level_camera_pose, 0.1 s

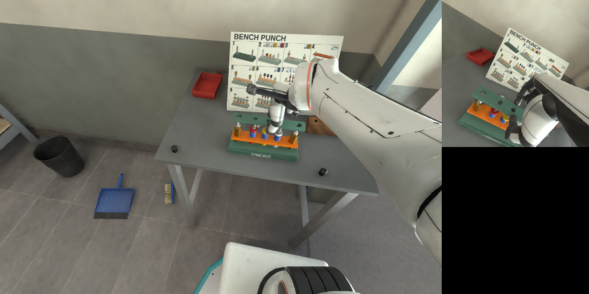R 160 466 479, -10 99 8, 24 -6 97, 14, tips 24 41 155, 26 89 157, 9 64 89, -15 61 79, -31 60 72. Base. Camera 597, 0 78 63, 100 0 0
R540616370490599508524494597014t500500500i500500500m500500500r500500500l500500500 B500500500

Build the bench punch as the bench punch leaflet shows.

R540617370490599508524494597000t503520491i503481489r500501500l501500500
